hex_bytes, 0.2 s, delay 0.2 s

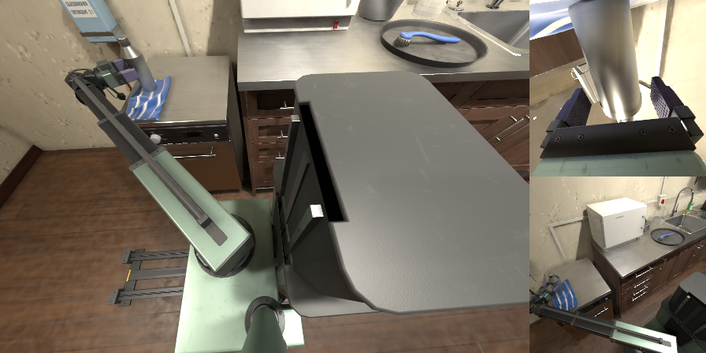R -565 396 772, 78 0 63, -63 0 78, 94. Base. Camera 1218, 0 85 52, 100 0 0

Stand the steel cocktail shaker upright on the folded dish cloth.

8027FF6E2800800800004800800800
